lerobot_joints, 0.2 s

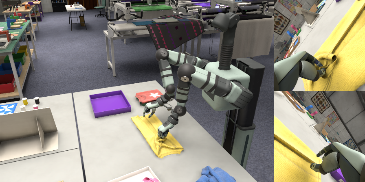R joints 114 11 30 129 53 67 25, 477 -152 54, 38 1 -93, 93 0 38, 14, tips 12 21 105, 13 58 105, 6 36 63, -8 34 56. L joints 120 -11 38 123 53 28 45, 422 66 28, 0 0 -100, -99 -16 0, 0, tips 13 -33 102, 14 -47 103, 6 -37 54, -8 -34 48. Torso joints 709. Base. Camera 734 1169 893, -13 -89 -44, -99 16 -3
{"right_j1.pos": 114.1, "right_j2.pos": 10.7, "right_j3.pos": 30.1, "right_j4.pos": 129.4, "right_j5.pos": 53.1, "right_j6.pos": 67.2, "right_j7.pos": 24.7, "right_grip.pos": 17, "right_thumb_x.pos": 12.4, "right_thumb_y.pos": 20.5, "right_thumb_z.pos": 104.6, "right_index_x.pos": 12.5, "right_index_y.pos": 57.5, "right_index_z.pos": 105.5, "right_middle_x.pos": 5.6, "right_middle_y.pos": 36.3, "right_middle_z.pos": 62.8, "right_ring_x.pos": -8.5, "right_ring_y.pos": 33.7, "right_ring_z.pos": 55.6, "left_j1.pos": 120.4, "left_j2.pos": -10.7, "left_j3.pos": 38.2, "left_j4.pos": 123.4, "left_j5.pos": 52.6, "left_j6.pos": 27.9, "left_j7.pos": 44.7, "left_grip.pos": 0, "left_thumb_x.pos": 13.4, "left_thumb_y.pos": -32.6, "left_thumb_z.pos": 102.1, "left_index_x.pos": 13.8, "left_index_y.pos": -46.8, "left_index_z.pos": 102.9, "left_middle_x.pos": 5.7, "left_middle_y.pos": -37.0, "left_middle_z.pos": 53.5, "left_ring_x.pos": -8.1, "left_ring_y.pos": -34.2, "left_ring_z.pos": 48.4, "t1.pos": 709.2, "forward.pos": 0.0, "left.pos": 0.0, "turn_left.pos": 0.0}

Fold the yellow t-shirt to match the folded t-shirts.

{"right_j1.pos": 114.2, "right_j2.pos": 10.7, "right_j3.pos": 30.0, "right_j4.pos": 129.4, "right_j5.pos": 53.1, "right_j6.pos": 67.2, "right_j7.pos": 24.6, "right_grip.pos": 17, "right_thumb_x.pos": 12.9, "right_thumb_y.pos": 21.1, "right_thumb_z.pos": 104.3, "right_index_x.pos": 12.5, "right_index_y.pos": 57.1, "right_index_z.pos": 105.3, "right_middle_x.pos": 5.6, "right_middle_y.pos": 36.5, "right_middle_z.pos": 62.0, "right_ring_x.pos": -8.4, "right_ring_y.pos": 33.8, "right_ring_z.pos": 55.7, "left_j1.pos": 120.4, "left_j2.pos": -10.7, "left_j3.pos": 38.2, "left_j4.pos": 123.4, "left_j5.pos": 52.6, "left_j6.pos": 27.9, "left_j7.pos": 44.7, "left_grip.pos": 1, "left_thumb_x.pos": 13.4, "left_thumb_y.pos": -37.7, "left_thumb_z.pos": 101.2, "left_index_x.pos": 14.8, "left_index_y.pos": -41.8, "left_index_z.pos": 102.0, "left_middle_x.pos": 5.7, "left_middle_y.pos": -37.4, "left_middle_z.pos": 52.9, "left_ring_x.pos": -9.1, "left_ring_y.pos": -36.3, "left_ring_z.pos": 46.4, "t1.pos": 709.2, "forward.pos": 0.1, "left.pos": -0.1, "turn_left.pos": 0.0}
